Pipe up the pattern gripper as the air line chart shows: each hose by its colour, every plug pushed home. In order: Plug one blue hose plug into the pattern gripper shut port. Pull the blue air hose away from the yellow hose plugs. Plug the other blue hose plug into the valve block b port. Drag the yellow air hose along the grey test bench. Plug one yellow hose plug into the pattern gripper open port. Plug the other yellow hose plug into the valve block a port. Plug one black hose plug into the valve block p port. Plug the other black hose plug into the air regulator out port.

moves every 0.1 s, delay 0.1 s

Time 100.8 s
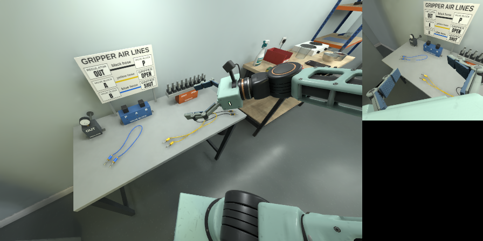C548 R510578344420550533527481594138e592521240

hold
B501500503
B505500513
B511500525
B516501537
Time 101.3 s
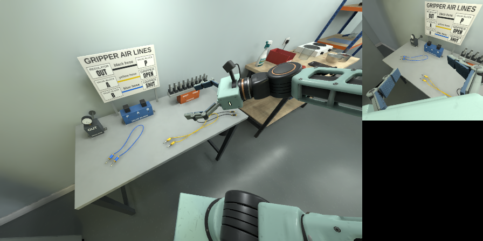C548 R510578344420550533527481594138e592521240

B520502548
B523502558
B527502566
B529502571
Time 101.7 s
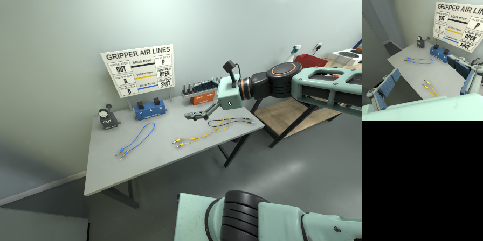C548 R510578344420550533527481594138e592521240

B530503574
B531503576
B531503575
B529502572
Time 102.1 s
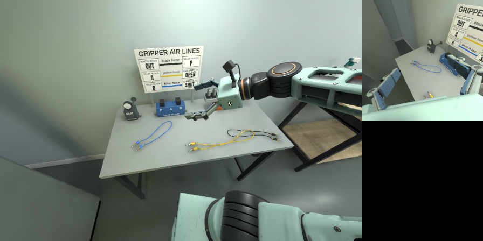C548 R510578344420550533527481594138e592521240

B527502566
B524502559
B521502551
B516501541
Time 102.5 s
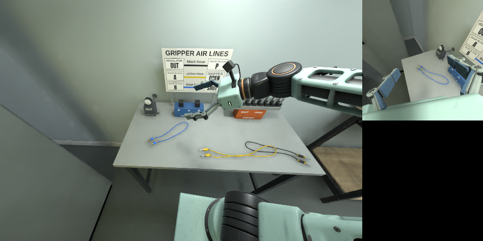C548 R510578344420550533527481594138e592521240

B512501529
B507500516
hold
hold
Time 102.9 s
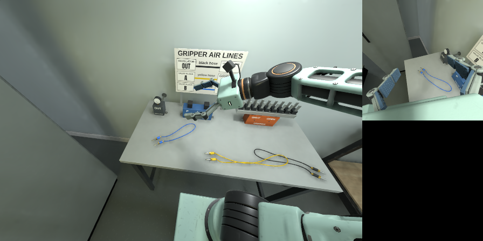C548 R510578344420550533527481594138e592521240

hold
hold
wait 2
R500501500
R500507500e500507500
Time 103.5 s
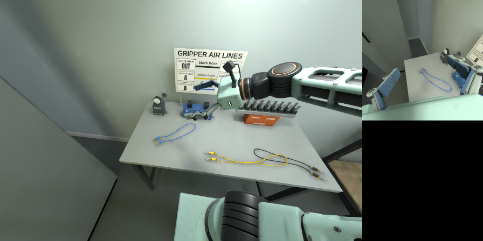C548 R510578344420550533527481594138e592521240

R500515500e500515500
R500521500e500520500
R500526500e502522502
R500525500e502522501
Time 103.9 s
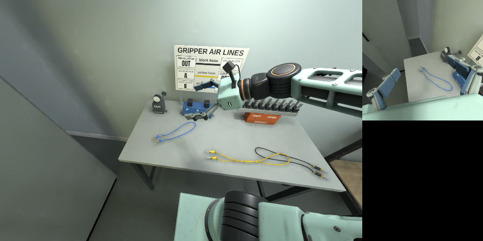C548 R510579344420550533527481594138e592523240

R500521500e500521500
R500519500e499520499
R500520500e499520500
R500517500e499520499
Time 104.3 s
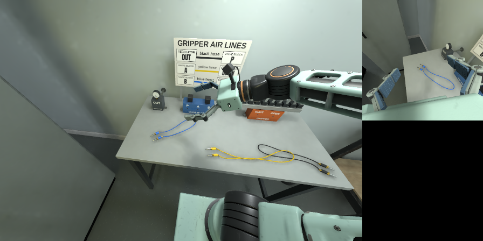C548 R510580344420550533527481594138e592523241

R500510500e498515498
hold
hold
hold
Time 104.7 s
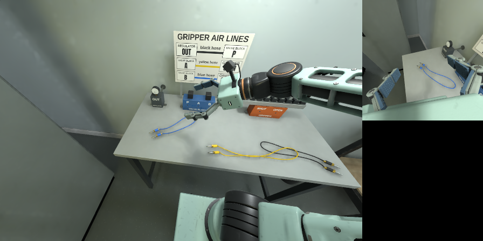C548 R510578344420550533527481594138e592521240

hold
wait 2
R499501501501499500500
R499501502502498499500
R499501503503496499500e501500507
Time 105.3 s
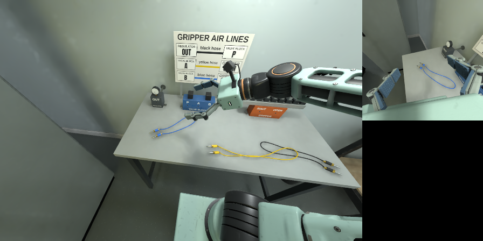C548 R510579345420550533526480594138e592522241

R498502503505494498500
R497503505507493498500e502500512
R496503506508491497500e502499515
R495504507509490497500e502500518
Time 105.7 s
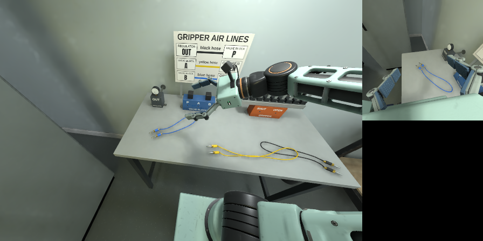C548 R509580346418550529517471594138e593521246

R495506508510489497500e502500521
R494507508512487496500e501500523
R493508509514486495500e500500525
R492510510515485495500e498501527
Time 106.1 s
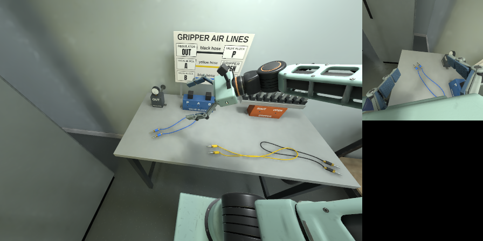C548 R507582350416550522497455589138e594522257

R491512510515484496500e497501529
R490514511517483495500e494500530
R490515511518482495500e492500531
R489516511519480495500e490500533
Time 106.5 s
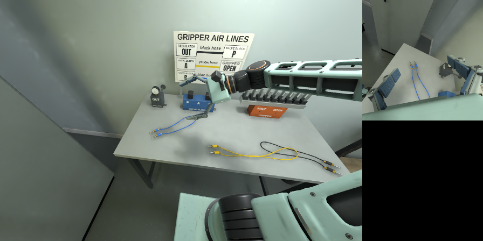C548 R502588354415552513472436572138e592522270

R488518511520479495500e487500533
R487519510521479495500e484500532
R487520510521478495500e481499531
R486521510522477495500e478499531
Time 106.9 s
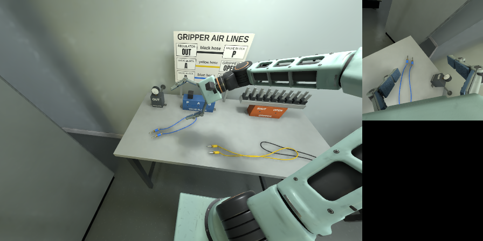C548 R497596359416555501449422536138e586523285

R486520509522476495500e476499528
R486520508523475495500e474499527
R486519508523475496500e472498524
R486519508523475496500e470498522
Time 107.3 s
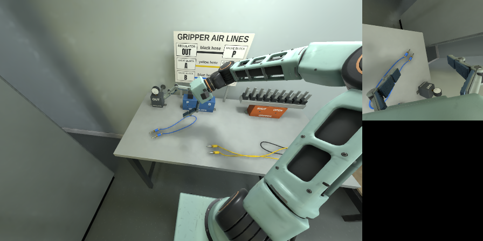C548 R491606363422562490439421487138e575523298

R486517507523474497500e469498519
R486516506523474497500e468498517
R486514506522474497500e468498515
R487511506521474497500e468499512
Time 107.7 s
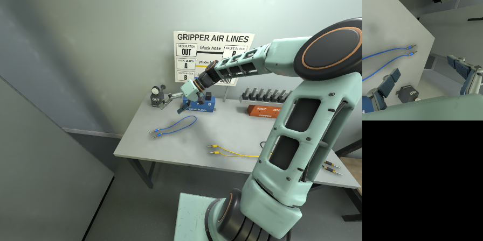C548 R485614365430569482452436440138e562523306

R488509505520474498500e468499510
R487508505519474498500e469498508
R487506504518475498500e470498506
R488504504517476499500e472499503
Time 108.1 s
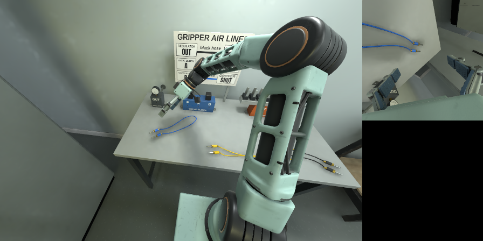C548 R480618368440577477482459410138e548523310

R489502504516477499500e474499501
R489501504515478499500e475498500
R489500503513480499500e478498499
R490499502512482499500e480499498
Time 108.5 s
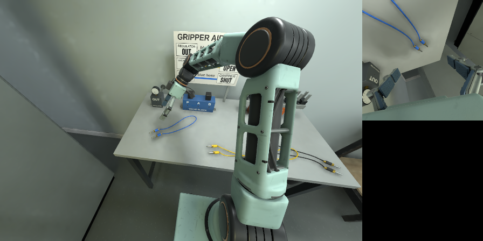C548 R475619370449583476515481403138e538523311

R491498502510484499500e482499498
R492497501509486500500e485499498
R493497502507488500500e488499498
R495498501506490499500e490500498
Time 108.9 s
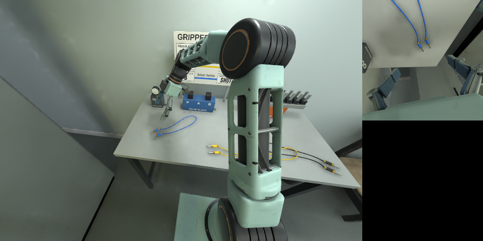C548 R471618371455586477538495408138e531522310

R496499501504493499500e492499498
R497499501503496500500e495499499
hold
R500500500500499500500
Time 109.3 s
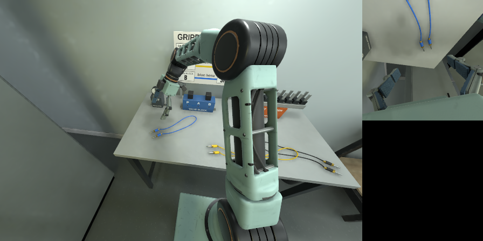C548 R470617371458588478547500412138e529522310

hold
R500500500500500500500
hold
R500505499500500500460
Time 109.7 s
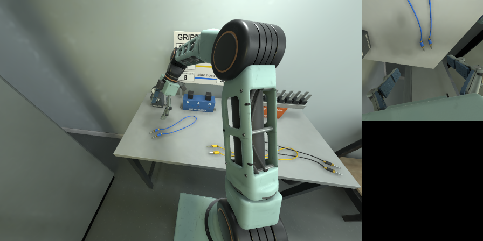C548 R470617371458588478547500412138e529522310

R499515498500500500460
R498527497500501500460
R497535495500501500460
R497536495501500500460
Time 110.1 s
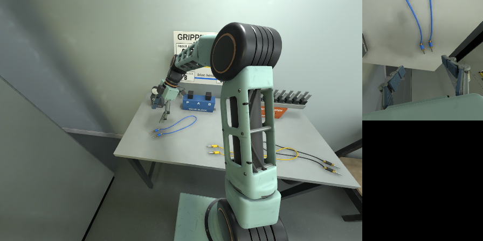C548 R469628369458588478547500412099e528525312

R498528497501500500461
R499517498
R499507499
hold
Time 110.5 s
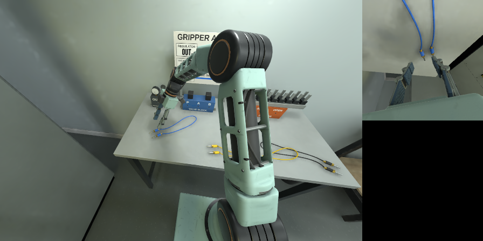C548 R468636368458588478547500412060e528527315

hold
hold
R498509498500500500467
R495519497500501499500
R493525496
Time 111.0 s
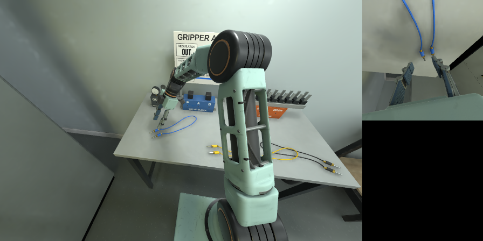C548 R468639368458588478547500412058e527528316

R494525497500501500500
R495521498
R497517499
R499512499
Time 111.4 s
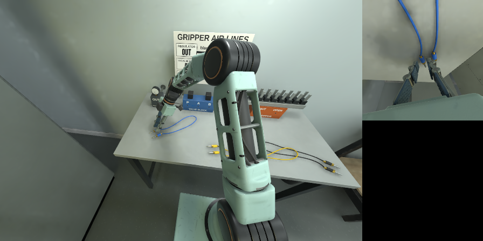C548 R465648366458588479546500411027e526532319

R500509499
R500505500
hold
hold
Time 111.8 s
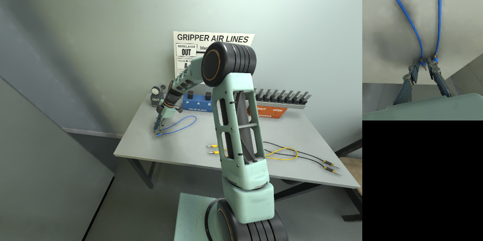C548 R465651366458588478546500411027e526533320

R500502500
R500501500500500500473
hold
R500500500
R500500500
hold
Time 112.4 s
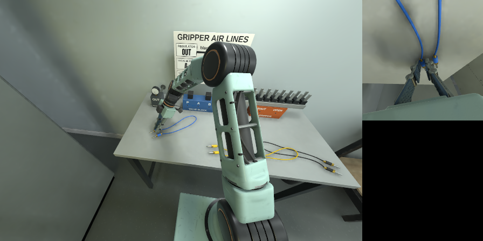C548 R465651366458588478546500411014e526533320

hold
R501498500
R504488500
R508476500e501487488
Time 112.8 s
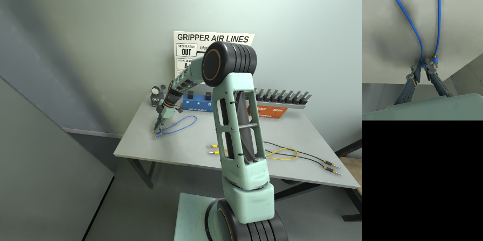C548 R466650366458588478546500411014e527531319

R514464500500501500500
R521458500500503500500
R534463501499508499500
R544474500499514500500
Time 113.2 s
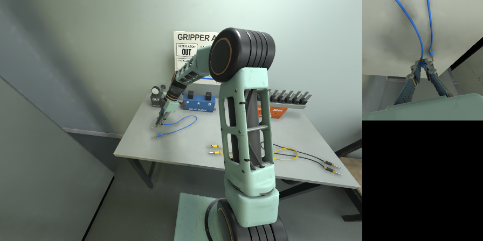C548 R473634366457588481542501409014e531522309

R550486500499517500500
R554494500499519500500
R554499500500520500500
R555500500500521500500
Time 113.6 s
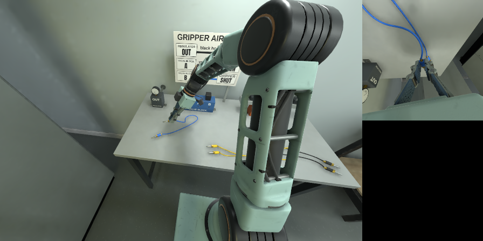C548 R495629366453588493516500401014e540514299

R555500500499521499500
R555500500499520499500
R554500500500520499500
R555499500500521500500
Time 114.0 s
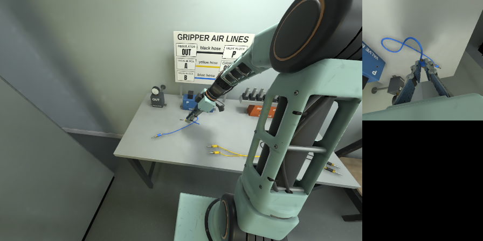C548 R519628366454588508484500401014e546510290

R555499500500521500500
R555499500499520499500
R555499500499520499500
R555499500500520500500e505499494
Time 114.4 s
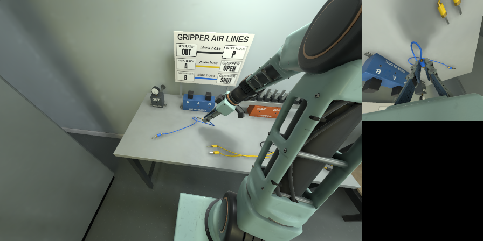C548 R543628366458588521454500411014e550509286

R555499499500521500500
R555499499500521499500
R555499500500521499500
R555499500500520500500
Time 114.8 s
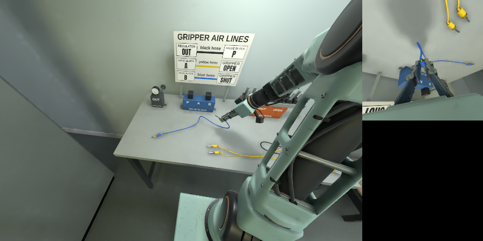C548 R568627365467588534428500430014e554509284

R555500499500521500500
R555499499500521500500
R555498499500521500500
R556499500500521499500
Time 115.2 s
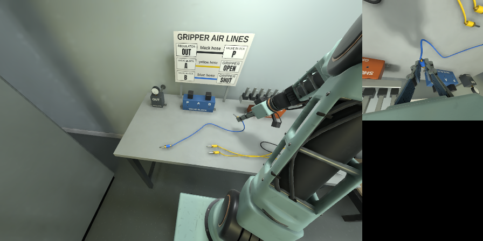C548 R591627365479588542410499456014e559510285

R556501501500521499500
R553502503501521500500
R546508509501521500500
R536515515500519500500
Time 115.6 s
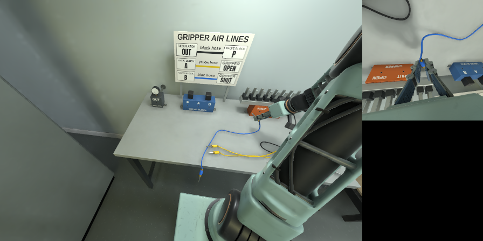C548 R615628366493588547401500486014e564514290

R524521521500516499500
R514523524500513499500
R506521522500510499500
R502516517501507500500
